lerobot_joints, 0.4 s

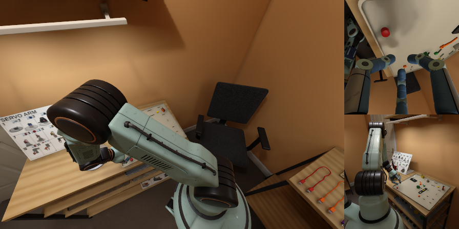R joints -30 41 109 -46 53 123, 407 97 884, 5 -58 -81, 55 -66 51, 28, tips 0 -22 147, 19 11 147, -19 11 147. Torso joints 302. Base. Head -48 48. Camera 23 152 1553, 45 -50 -74, -74 -67 0
{"j1.pos": -30.4, "j2.pos": 40.7, "j3.pos": 109.1, "j4.pos": -45.9, "j5.pos": 52.9, "j6.pos": 123.5, "grip.pos": 20, "thumb_x.pos": 0.0, "thumb_y.pos": -22.5, "thumb_z.pos": 146.8, "index_x.pos": 18.8, "index_y.pos": 10.8, "index_z.pos": 146.6, "middle_x.pos": -19.2, "middle_y.pos": 11.2, "middle_z.pos": 146.7, "t1.pos": 302.3, "forward.pos": 0.0, "left.pos": 0.0, "turn_left.pos": 0.0, "pan.pos": -48.1, "tilt.pos": 48.1}

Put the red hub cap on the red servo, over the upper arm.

{"j1.pos": -25.2, "j2.pos": 35.6, "j3.pos": 112.3, "j4.pos": -30.6, "j5.pos": 44.2, "j6.pos": 115.2, "grip.pos": 20, "thumb_x.pos": 0.0, "thumb_y.pos": -22.5, "thumb_z.pos": 146.8, "index_x.pos": 19.1, "index_y.pos": 10.9, "index_z.pos": 146.7, "middle_x.pos": -19.5, "middle_y.pos": 11.4, "middle_z.pos": 146.8, "t1.pos": 302.3, "forward.pos": 0.2, "left.pos": 0.2, "turn_left.pos": 0.0, "pan.pos": -48.1, "tilt.pos": 48.1}
